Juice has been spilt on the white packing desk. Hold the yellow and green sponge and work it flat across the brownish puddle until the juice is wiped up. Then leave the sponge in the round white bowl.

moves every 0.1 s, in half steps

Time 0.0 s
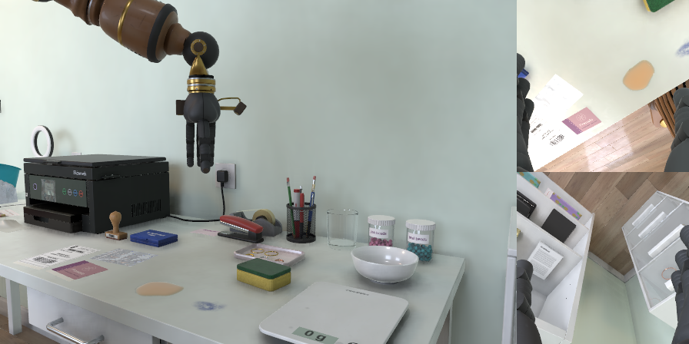C505 R590482286500600500479500598126t500425645i523574647m500574647r477574647e510452269 L471515464500600500521500402126t500576645i523426647m500426647r477426647e393422456

hold
R500504500 L500504500e500504500
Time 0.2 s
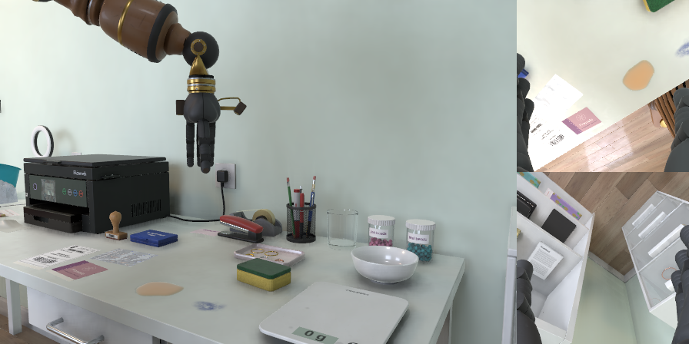C505 R590482286500600500479500598126t500425645i523574647m500574647r477574647e510451269 L471515464500600500521500402126t500576645i523426647m500426647r477426647e393422456

R500514500e500516500 L500514500e500516500
R500528500e500530500 L500528500e500528500
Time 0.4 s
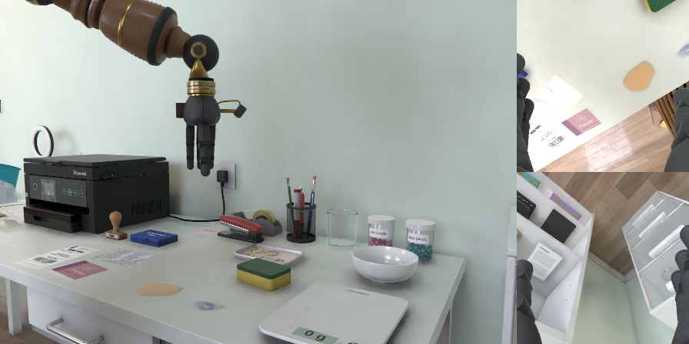C505 R590485286500600500479500598126t500425645i523574647m500574647r477574647e510453269 L471517464500600500521500402126t500576645i523426647m500426647r477426647e393424456

R500540500e498540500 L500542500e498546498
R500552500e498548500 L500552500e494568492
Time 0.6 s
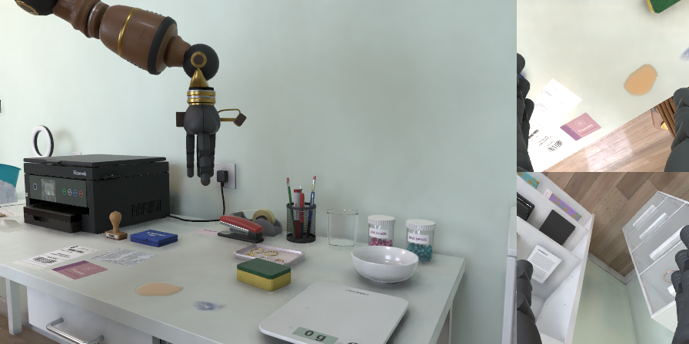C505 R590490286500600500479500598126t500425645i523574647m500574647r477574647e510457269 L471523464500600500521500402126t500576645i523426647m500426647r477426647e393429455

R498554500e498548500 L500552500e494572492
R498546500e498544500 L500546500e498554496
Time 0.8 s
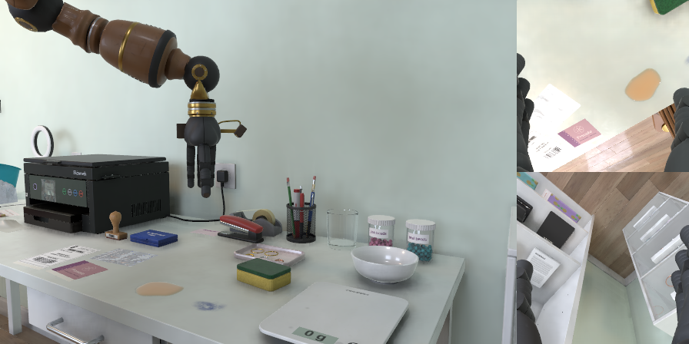C505 R590496286500600500479500598126t500425645i523574647m500574647r477574647e510463269 L471529464500600500521500402126t500576645i523426647m500426647r477426647e392437454

R500540500e500542500 L498542500e500544498
R500538500e500540500 L498540498e500540500
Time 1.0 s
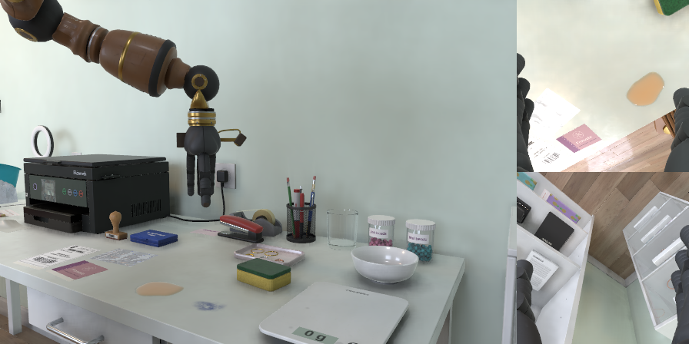C505 R590500286500600500479500598126t500425645i523574647m500574647r477574647e510467269 L471533464500600500521500402126t500576645i523426647m500426647r477426647e392442454

R500538500e500540500 L500536498e500536502
R498538500e500540500 L500536500e502536502
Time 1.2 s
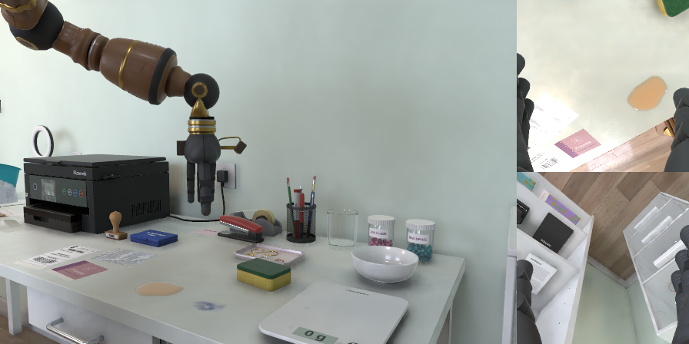C505 R590504286500600500479500598126t500425645i523574647m500574647r477574647e510471269 L471537464500600500521500402126t500576645i523426647m500426647r477426647e392446454

R498538500e500540500 L500538500e500538500
R500538500e500540500 L500538500e500538500
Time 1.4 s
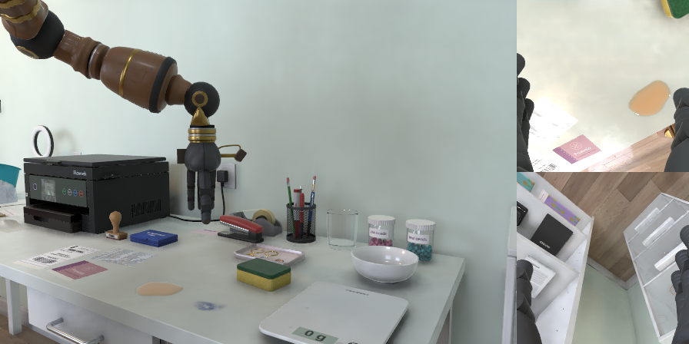C505 R590509286500600500479500598126t500425645i523574647m500574647r477574647e510476269 L471542464500600500521500402126t500576645i523426647m500426647r477426647e392450454

R500530500e502538500 L500532500e504520506
R500518500e502528500 L500518500e508498510
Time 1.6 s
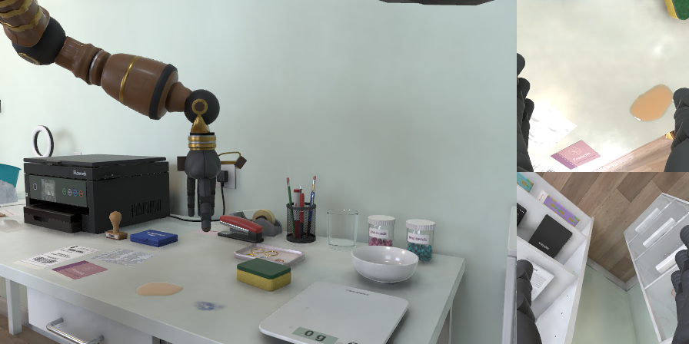C505 R590512286500600500479500598126t500425645i523574647m500574647r477574647e510480269 L471545464500600500521500402126t500576645i523426647m500426647r477426647e392453455

hold
hold
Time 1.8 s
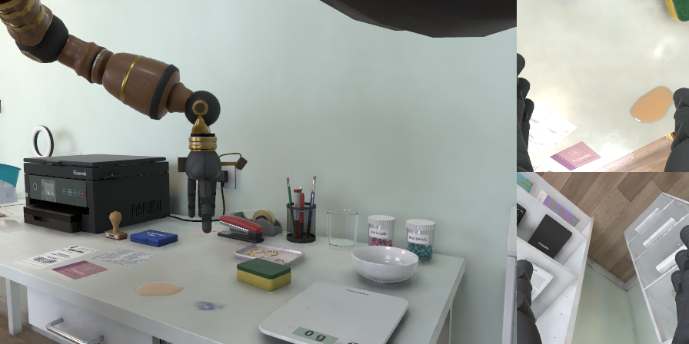C505 R590512286500600500479500598126t500425645i523574647m500574647r477574647e510482269 L471545464500600500521500402126t500576645i523426647m500426647r477426647e393452456

R498498498
hold
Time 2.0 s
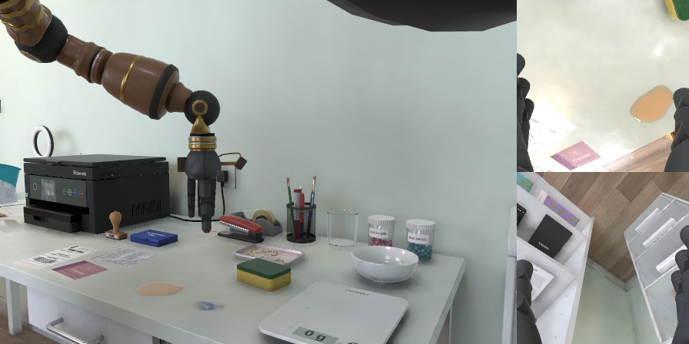C505 R590512286500600500479500598126t500425645i523574647m500574647r477574647e510481269 L471545464500600500521500402126t500576645i523426647m500426647r477426647e393452456

hold
L508502494500516500500t500492500i500508500m500508500r500508500
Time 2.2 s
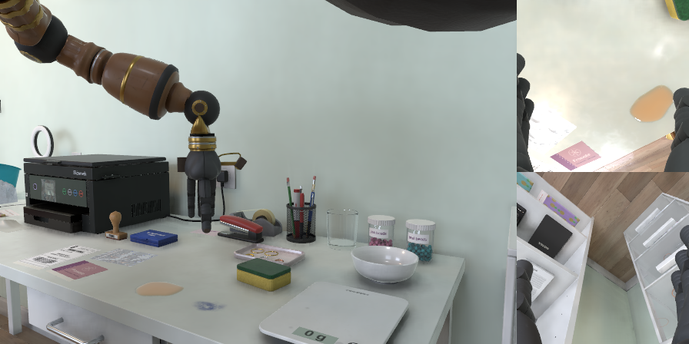C505 R590512286500600500479500598126t500425645i523574647m500574647r477574647e510481269 L471545464500600500519500402126t500576645i523426647m500426647r477426647e393452456

L520504486500530500500t500491502i500502501m500502501r500502501
L532506478500534500500t500485504i500507502m500507502r500507502
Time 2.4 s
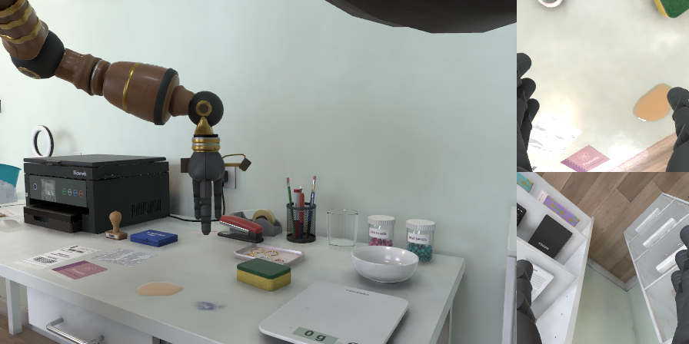C505 R590512286500600500479500598126t500425645i523574647m500574647r477574647e510481269 L474546462500600500506500400122t500569646i523430647m500430647r477430647e392460453

L544506472500536500500t500498499i500504499m500504499r500504499
L556508462500536500500t500500498i500503499m500503499r500503499
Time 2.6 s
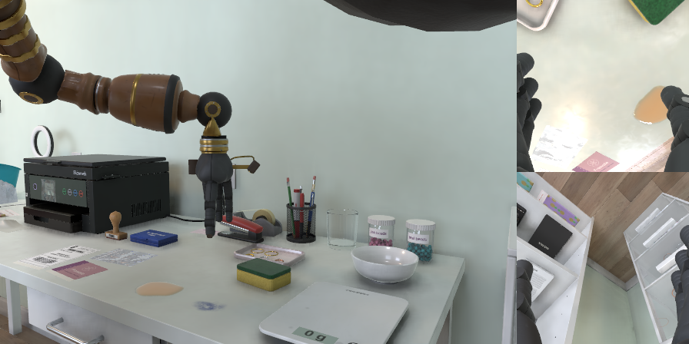C505 R590512286500600500479500598126t500425645i523574647m500574647r477574647e510481269 L479546459500600499493499400113t500565647i523434648m500434648r477434648e394473449

L566510456502536500500t500502498i500501499m500501499r500501499
L570512454502536500500t500500498i500502499m500502499r500502499
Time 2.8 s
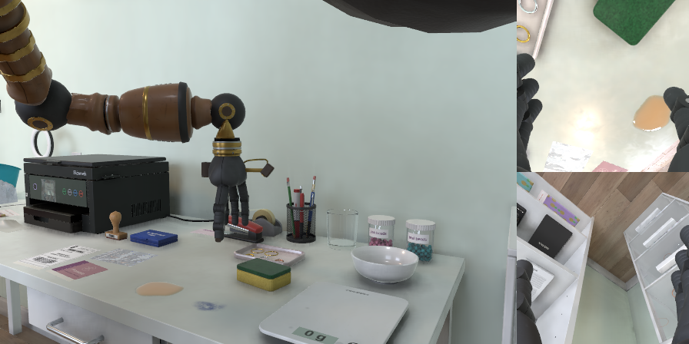C505 R590512286500600500479500598126t500425645i523574647m500574647r477574647e510482269 L487548454500600500479500402115t500567645i523434647m500434647r477434647e400486442

L568512456500534500500t500497501i500503501m500503501r500503501
L562512458500534500500t500482503i500511502m500511502r500511502
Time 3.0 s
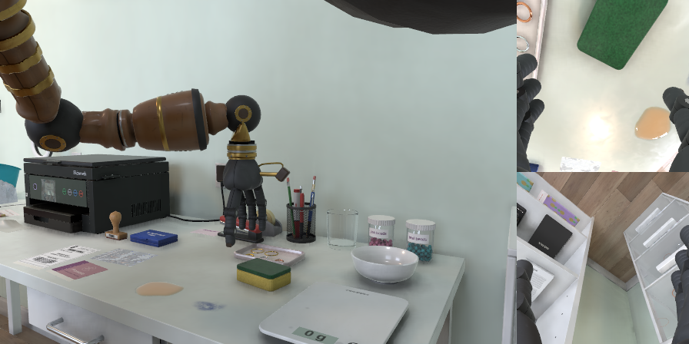C505 R590512286500600500479500598126t500425645i523574647m500574647r477574647e510482269 L494549449500600499467499406111t500565645i523436647m500436647r477436647e408496435

L554512464502536500500t500496501i500502500m500502500r500502500
L544510470502536498500t500485502i500508501m500508501r500508501
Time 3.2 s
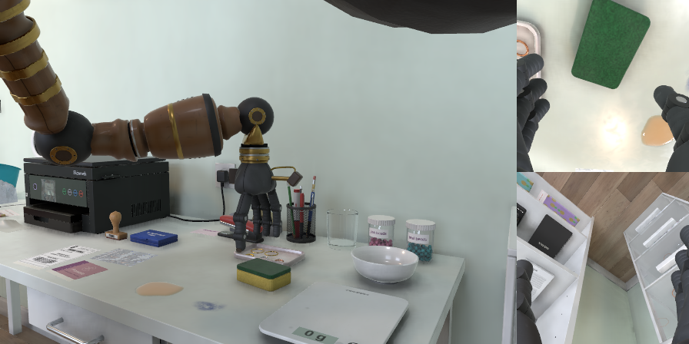C505 R590512286500600500479500598126t500425645i523574647m500574647r477574647e510482269 L499550447500600500457500410099t500558647i523441648m500441648r477441648e416501428

L534510476500536498500t500503499i500498499m500498499r500498499
L524510484500536500500t500507498i500496499m500496499r500496499
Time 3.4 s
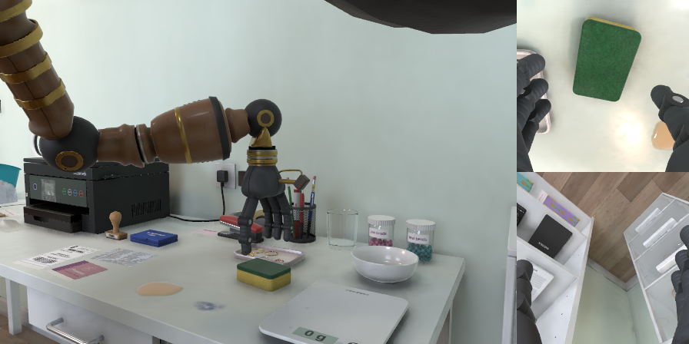C505 R590512286500600500479500598126t500425645i523574647m500574647r477574647e510482269 L503551443500600500442500419097t500556647i523442648m500442648r477442648e420504425

L514508490500532500500
L506504494500520500500
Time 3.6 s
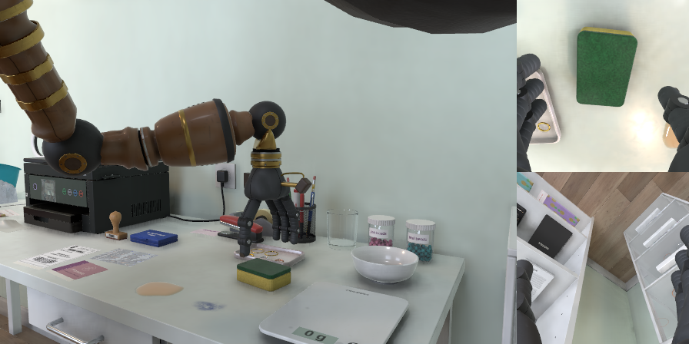C505 R590512286500600500479500598126t500425645i523574647m500574647r477574647e510482269 L505552443500600500433500426107t500563646i523438647m500438647r477438647e422505423

L502500498
hold
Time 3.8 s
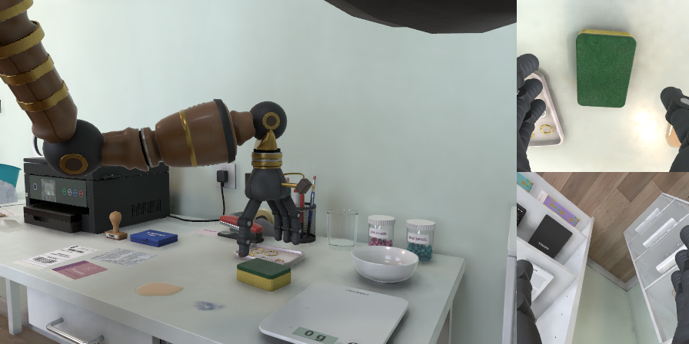C505 R590512286500600500479500598126t500425645i523574647m500574647r477574647e510482269 L505552442500600500432500426109t500564645i523437647m500437647r477437647e422506422

hold
L498510500t500495500i500504500m500504500r500504500
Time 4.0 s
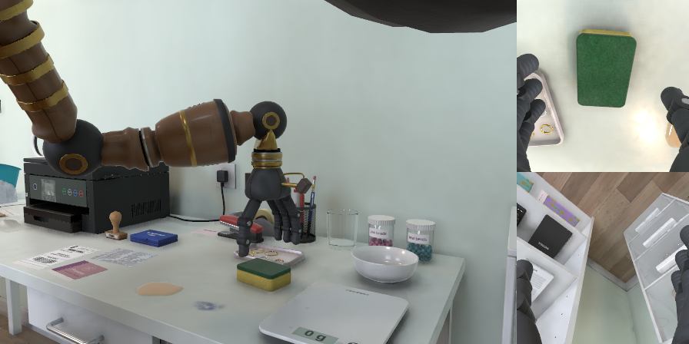C505 R590512286500600500479500598126t500425645i523574647m500574647r477574647e510481269 L505552443500600500432500426109t500564645i523437647m500437647r477437647e422506422

L496524500t500487500i500511500m500511500r500511500
L494538500t500488500i500511500m500511500r500511500
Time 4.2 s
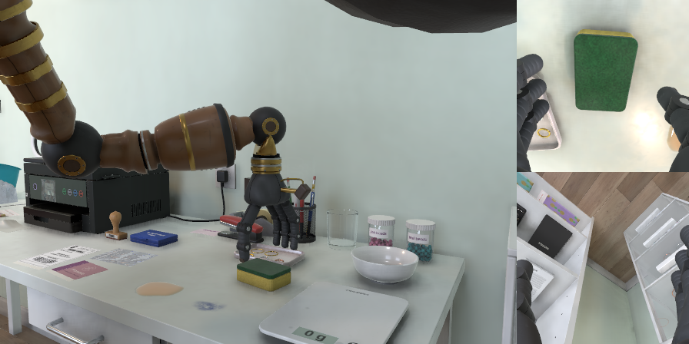C505 R590512286500600500479500598126t500425645i523574647m500574647r477574647e510481269 L504556443500600500432500426097t500557645i523443647m500443647r477443647e422506421

L494544500i500511500m500511500r500511500
L494544500t500495500i500511500m500511500r500511500
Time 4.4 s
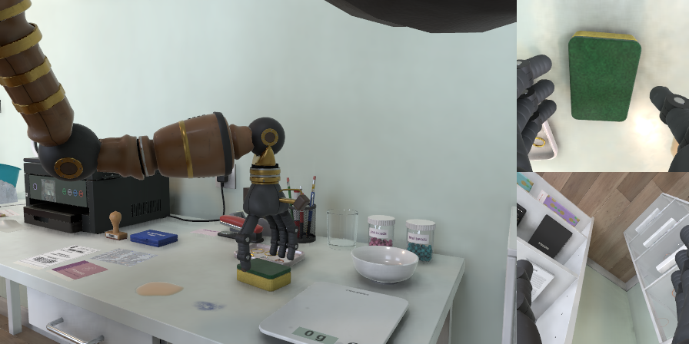C505 R590512286500600500479500598126t500425645i523574647m500574647r477574647e510481269 L504561443500600500432500426086t500553645i523449647m500449647r477449647e422507420

L496540500i500512500m500512500r500512500
L496530500t500495500i500512500m500512500r500512500
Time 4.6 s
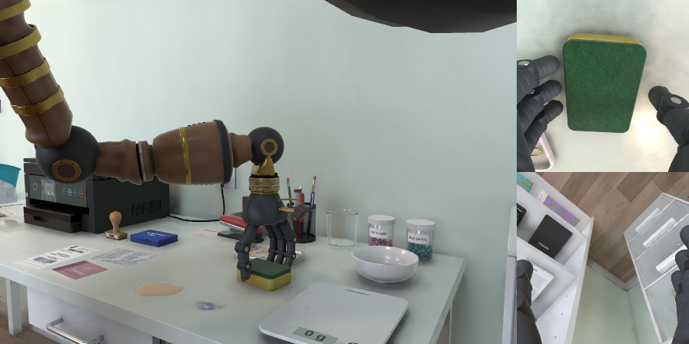C505 R590512286500600500479500598126t500425645i523574647m500574647r477574647e510481269 L503565443500600500432500426078t500552645i523456647m500456647r477456647e421508418

L498520500t500493500i500512500m500512500r500512500
Lt500491500i500505500m500505500r500505500
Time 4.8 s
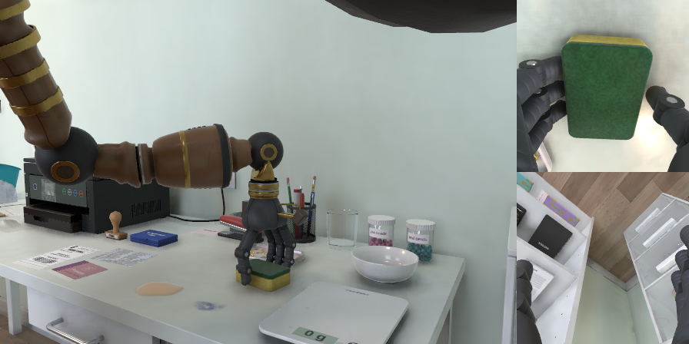C505 R590512286500600500479500598126t500425645i523574647m500574647r477574647e510481269 L503567443500600500433500426068t500548646i523463647m500463647r477463647e421509418

Lt500491500i500505500m500505500r500505500
Lt500491500i500503500m500503500r500503500
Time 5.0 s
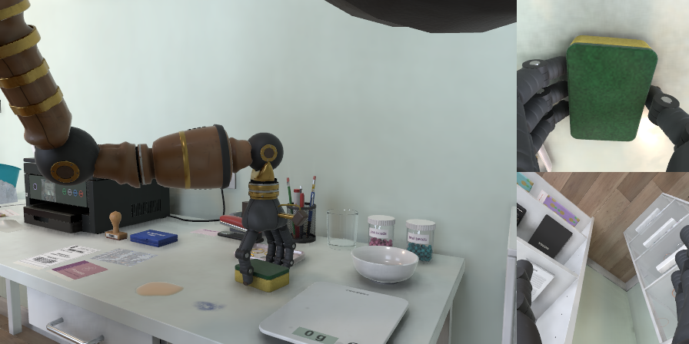C505 R590512286500600500479500598126t500425645i523574647m500574647r477574647e510481269 L503567443500600500432500426064t500545646i523464647m500464647r477464647e421509418

L498500500t500494500i500501500m500501500r500501500
Lt500488498i500508499m500508499r500508499
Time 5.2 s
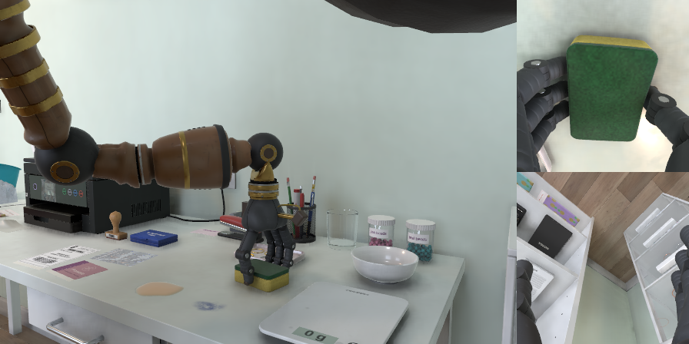C505 R590512286500600500479500598126t500425645i523574647m500574647r477574647e510482269 L503567443500600500432500426060t500542646i523464647m500464647r477465647e421509418

Lt500475494i500515497m500515497r500515497
Lt500465489i500522495m500522495r500521495
